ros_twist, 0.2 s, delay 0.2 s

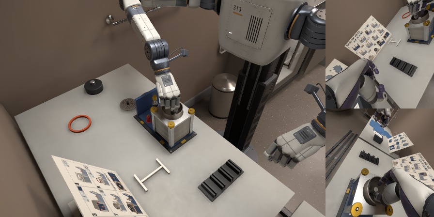R 468 -48 1043, 2 4 -100, 37 93 4, 11, tips 15 28 124, 15 65 126, 7 44 73, -10 41 64, -22 39 57. L 433 354 1098, 0 0 -100, -88 48 0, 20, tips 17 -23 106, 17 -72 108, 6 -44 74, -10 -40 66, -22 -39 59. Base. Camera 907 404 1678, -46 -53 -71, -73 68 -3

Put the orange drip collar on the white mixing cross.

right_twist: {linear: {x: 0.001, y: 0.001, z: 0.026}, angular: {x: 0.00, y: 0.00, z: 0.00}}
right_gripper: {position: 0.011}
right_thumb: {thumb_x: 0.000, thumb_y: 0.000, thumb_z: 0.000}
right_index: {index_x: 0.000, index_y: 0.000, index_z: 0.000}
right_middle: {middle_x: 0.000, middle_y: 0.000, middle_z: 0.000}
right_ring: {ring_x: 0.000, ring_y: -0.005, ring_z: 0.003}
right_little: {little_x: 0.000, little_y: 0.000, little_z: 0.000}
left_twist: {linear: {x: 0.000, y: 0.000, z: 0.000}, angular: {x: 0.00, y: 0.00, z: 0.00}}
left_gripper: {position: 0.020}
left_thumb: {thumb_x: 0.000, thumb_y: 0.000, thumb_z: 0.000}
left_index: {index_x: 0.000, index_y: 0.000, index_z: 0.000}
left_middle: {middle_x: 0.000, middle_y: 0.000, middle_z: 0.000}
left_ring: {ring_x: 0.000, ring_y: 0.000, ring_z: 0.000}
left_little: {little_x: 0.000, little_y: 0.000, little_z: 0.000}
cmd_vel: {linear: {x: 0.000, y: 0.000}, angular: {z: 0.00}}
